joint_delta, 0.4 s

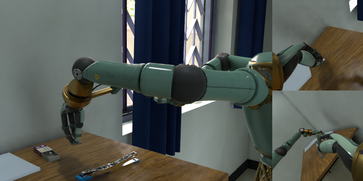R joints 100 7 60 95 79 -31 -73, 310 188 132, -64 77 1, 77 64 0, 0, tips 28 65 79, 24 92 102, 4 33 54. L joints 130 79 52 72 -70 -61 -18, 422 429 58, -4 -7 -100, -99 13 3, 0, tips 13 -35 104, 19 -43 105, 5 -45 105. Torso joints 545. Camera -118 864 291, 62 -77 -16, -78 -62 0

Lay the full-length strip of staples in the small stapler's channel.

R500500500499500500501500t500501500i500500500m500500500 L596599513665397341644500t501498499i500502499m499502499
